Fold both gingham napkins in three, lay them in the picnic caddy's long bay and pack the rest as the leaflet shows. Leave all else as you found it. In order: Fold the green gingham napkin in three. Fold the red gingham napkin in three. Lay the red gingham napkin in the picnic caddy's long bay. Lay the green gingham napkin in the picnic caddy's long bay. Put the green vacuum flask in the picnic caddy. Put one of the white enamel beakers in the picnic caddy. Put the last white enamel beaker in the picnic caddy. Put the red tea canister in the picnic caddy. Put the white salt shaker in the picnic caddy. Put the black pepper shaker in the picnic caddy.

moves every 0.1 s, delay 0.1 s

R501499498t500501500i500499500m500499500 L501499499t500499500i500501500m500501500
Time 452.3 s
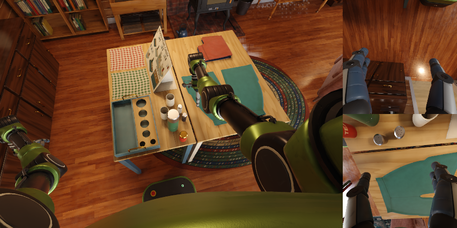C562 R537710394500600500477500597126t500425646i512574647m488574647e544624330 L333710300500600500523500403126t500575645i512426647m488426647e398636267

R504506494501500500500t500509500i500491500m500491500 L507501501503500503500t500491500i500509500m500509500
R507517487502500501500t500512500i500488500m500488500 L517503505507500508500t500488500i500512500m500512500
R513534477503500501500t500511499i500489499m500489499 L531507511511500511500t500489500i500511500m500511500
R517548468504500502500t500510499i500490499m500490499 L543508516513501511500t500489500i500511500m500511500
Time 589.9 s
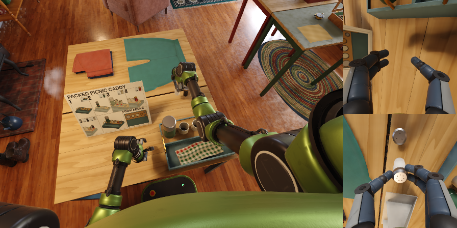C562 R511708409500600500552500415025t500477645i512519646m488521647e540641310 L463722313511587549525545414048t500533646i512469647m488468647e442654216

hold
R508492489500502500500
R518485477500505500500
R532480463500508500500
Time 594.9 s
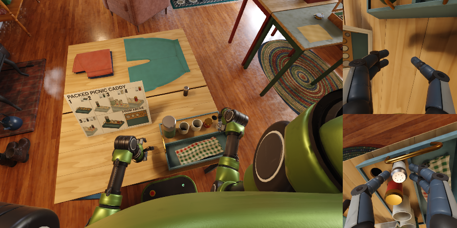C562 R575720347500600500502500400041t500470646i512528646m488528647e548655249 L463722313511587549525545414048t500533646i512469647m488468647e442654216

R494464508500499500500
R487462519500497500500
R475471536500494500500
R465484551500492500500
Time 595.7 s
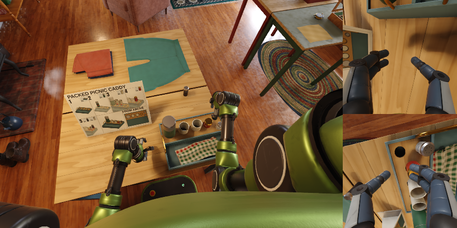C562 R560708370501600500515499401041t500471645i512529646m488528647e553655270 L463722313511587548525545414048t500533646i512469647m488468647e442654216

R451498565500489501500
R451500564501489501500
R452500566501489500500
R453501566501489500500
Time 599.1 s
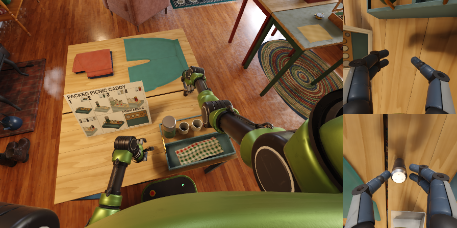C562 R527723416501600500541500409036t500473645i512527646m488526647e544634320 L463722313511587549525545414048t500533646i512469647m488468647e442654216

Rt500505500i500496500m500494500
Rt500505500i500496500m500494500
Rt500499500i500496500m500499499
Rt500499500i500496500m500500499
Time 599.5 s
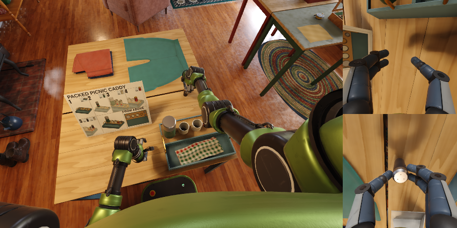C562 R527723416501600500541500409028t500477646i512522646m488522647e544634320 L463722313511587549525545414048t500533646i512469647m488468647e442654216

Rt500502499i500501500m500498499
Rt500508498i500498499m500494499
Rt500512497i500495499m500491498
R500497499t500510497i500494498
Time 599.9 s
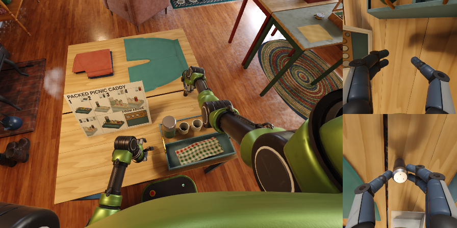C562 R527723416501600500541500409027t500477645i512522646m488522647e544634320 L463722313511587548525545414048t500533646i512469647m488468647e442654216

R500492499i500493498m500491497
R500486500m500490497
R500475499t500509497
R500465499
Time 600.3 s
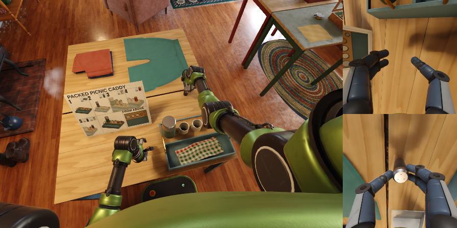C562 R527720416501600500541500409026t500478645i512521646m488521647e544635318 L463722313511587548525545414048t500533646i512469647m488468647e442654215

R500462499
R500466499
R500477499i500493498
Rt500510497
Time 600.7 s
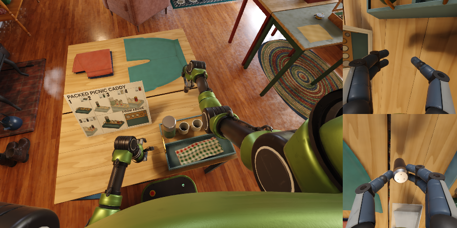C562 R527709416501600501541500409026t500478645i512521646m488521647e545638315 L463722313511587549525545414048t500533646i512469647m488468647e442654216

hold
hold
hold
R503489494500498500500
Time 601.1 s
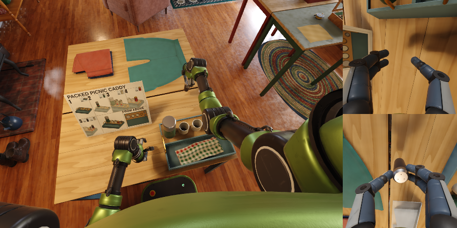C562 R527708416501600500541500409026t500478645i512521646m488522647e545638315 L463722313511587548525545414048t500533646i512469647m488468647e442654216

R508481488500495500500
R521480473500486500500
R533485459500478501500
R543492448499472501500i500492498m500489497
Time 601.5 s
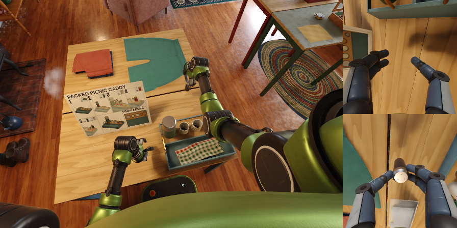C562 R531703411501600500548500412026t500478645i512521646m488521647e548643308 L463722313511587548525545414048t500533646i512469647m488468647e442654215

R547496443499468501500t500511496i500491497m500488496
R549497441499467500500t500512496
R549497439500466500500m500488496
R549497439500466500500
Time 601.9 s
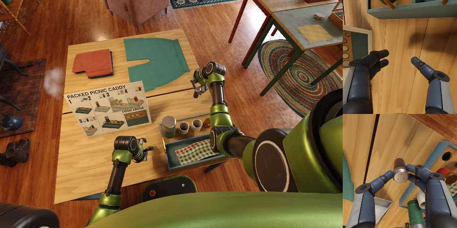C562 R544702396500600500572500430025t500478645i512521646m488521646e553648298 L463722313511587549525545414048t500533646i512469647m488468647e442654216

R548497439499466501500
R548497440499466500500
R547497443499467500500
R541505452499472500500
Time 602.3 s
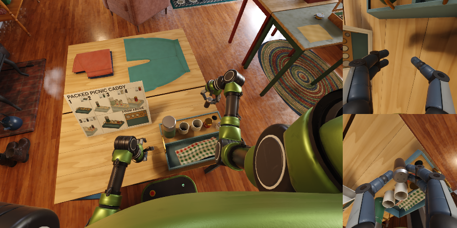C562 R561701375500600501594500465025t500478645i512521646m488521646e558653284 L463722313511587549525545414048t500533646i512469647m488468647e442654216

R531513463499478500500
R520520476
R511521487499493500500
R504515494
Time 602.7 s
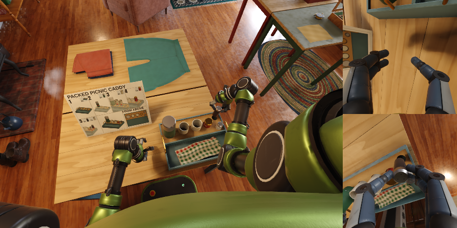C562 R571705364500600500599500487025t500478645i512521646m488521646e559653281 L463722313511587549525545414048t500533646i512469647m488468647e442654216

R501508497499499500500
hold
R500500499
hold
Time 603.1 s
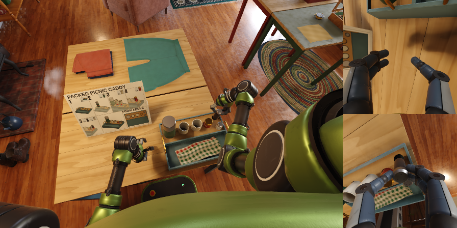C562 R572708363500600499599500489025t500478645i512521646m488521646e559653281 L463722313511587548525545414048t500533646i512469647m488468647e442654216

hold
R499502502
R499505504
R499507505
R499509503
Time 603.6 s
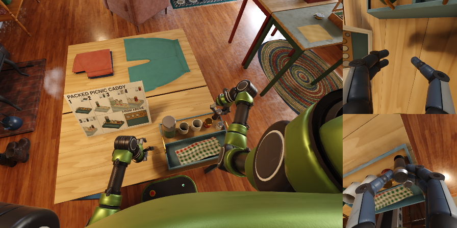C562 R572709365500600499599500489025t500478645i512521646m488521646e560653282 L463722313511587548525545414048t500533646i512469647m488468647e442654216

R499510501
R499512499
R500515499
R500518498
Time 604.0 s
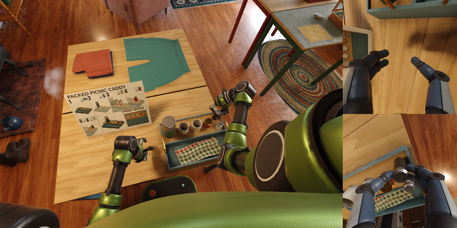C562 R572714365500600499599500489025t500478645i512521646m488521646e560653282 L463722313511587549525545414048t500533646i512469647m488468647e442654216

R501519499
R500519499
R500513499
hold
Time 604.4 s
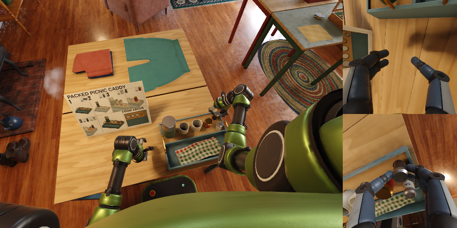C562 R572720365500600499599500489025t500478645i512521646m488521646e560653283 L463722313511587548525545414048t500533646i512469647m488468647e442654216

hold
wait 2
Rt500506499i500496499m500494499
R500498499t500499500i500499500m500499500
Rt500499500i500502500m500501500
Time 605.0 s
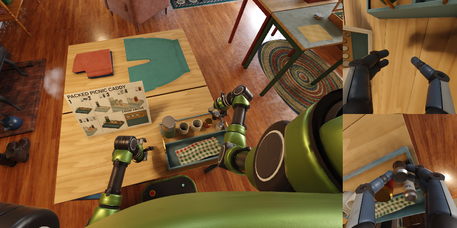C562 R572720365500600499599500489026t500478645i512521646m488521647e560653283 L463722313511587548525545414048t500533646i512469647m488468647e442654216

Rt500498500i500503500m500503500
Rt500497500i500504500m500504500
Rt500495500i500505500m500506500
hold
